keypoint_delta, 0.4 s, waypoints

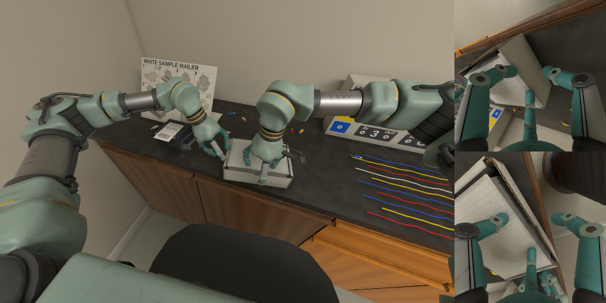R 112 400 305, 0 100 1, -94 0 -35, 75, tips 0 -45 147, 39 22 146, -39 26 146. L -22 406 388, 43 90 -8, -88 44 17, 45, tips 0 30 147, 27 -15 146, -26 -16 146. Base. Head 13 46. Camera 486, 0 72 70, 100 0 0

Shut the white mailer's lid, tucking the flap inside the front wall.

R500502501496501496505500499t500500499i500500500m501496501 L503508498492503502501501502i506502502m497501502 B500500500
